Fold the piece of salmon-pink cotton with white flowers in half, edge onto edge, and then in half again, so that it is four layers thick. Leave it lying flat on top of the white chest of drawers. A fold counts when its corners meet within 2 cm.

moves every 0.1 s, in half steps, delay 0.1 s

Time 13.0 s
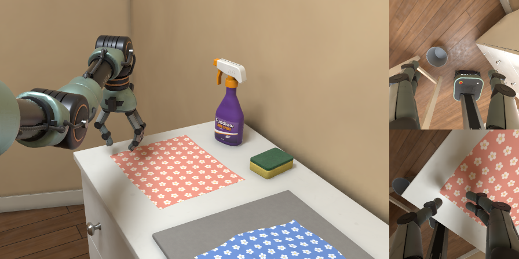C527 R458637512503600500598497478044t500469645i512530646m488530646e443584433 L361646536500600500596500472126t500575645i512426647m488426647e339593460

R509532503499494501500
R509532503500494500500
R507522501
R501510499503498500500
hold
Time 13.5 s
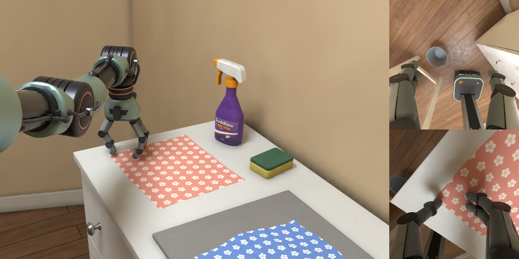C527 R460644514502600499598498482044t500469645i512530646m488530646e445579435 L361646536500600500596500472126t500575645i512426647m488426647e339593460

R498498493500498500500
hold
hold
hold
hold
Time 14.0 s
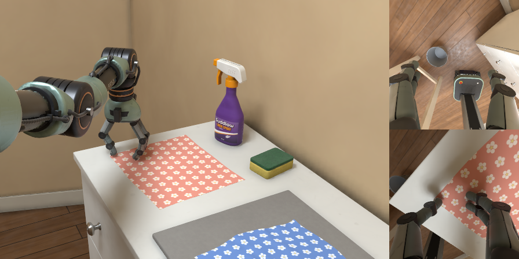C527 R460645514502600499599498483044t500469645i512530646m488530646e445580435 L361646536500600500596500472126t500575645i512426647m488426647e339593460

R499498496
R500502494
R500504494
R500504494
R498506493
hold
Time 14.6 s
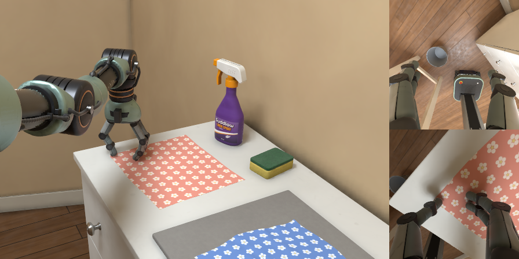C527 R460645514502600499599498483044t500469645i512530646m488530646e445579435 L361646536500600500596500472126t500575645i512426647m488426647e339593460

hold
R500504494
hold
hold
Rt500503501i500497500m500497500
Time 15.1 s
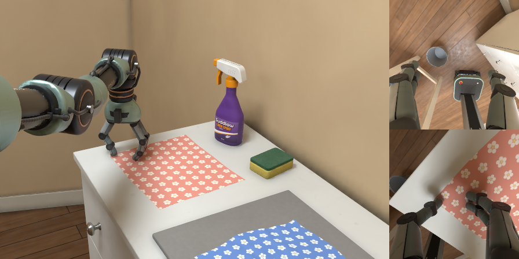C527 R460645514502600500599498483044t500469645i512530646m488530646e445579435 L361646536500600500596500472126t500575645i512426647m488426647e339593460

R503504494500502497500t500505499i500496499m500496499
R507506493t500511497i500491498m500491498
R508506491t500516495i500488497m500488497
R508504491t500510498i500492499m500492499
R507500493t500499503i500499502m500499502
R506500491t500497504i500500503m500500503
